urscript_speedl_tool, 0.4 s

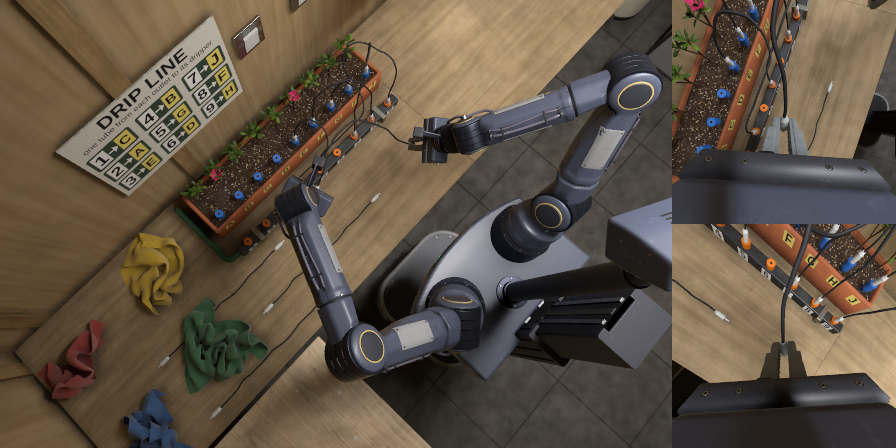R 214 1151 466, -41 87 26, 4 -27 96, 11. L -50 1088 315, 13 91 39, 87 8 -48, 11. Base. Camera 1307, 0 98 21, 100 0 0

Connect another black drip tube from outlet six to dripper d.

speedl(in_tool([0.083, -0.017, 0.046, -0.10, 0.36, 0.39]), a=5) # right
rq_move(255) # right
speedl(in_tool([-0.010, -0.103, -0.002, 0.03, 0.42, -0.13]), a=5) # left
rq_move(255) # left
set_base([0.000, 0.000, 0.000])
